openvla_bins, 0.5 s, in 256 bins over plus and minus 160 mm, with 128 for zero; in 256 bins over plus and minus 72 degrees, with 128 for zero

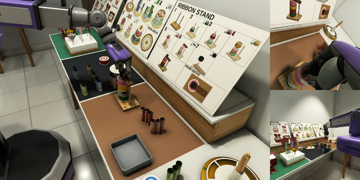R -50 -80 856, -1 79 62, 77 41 -50, 21, tips 17 29 121, 23 65 123, 1 64 122, -8 28 66, -17 30 58. Base. Camera 616, 0 -79 -61

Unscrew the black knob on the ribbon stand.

128 129 128 128 48 65 14 127 127 129 127 126 126 128 129 128 127 129 126 128 128 128 128 128 128
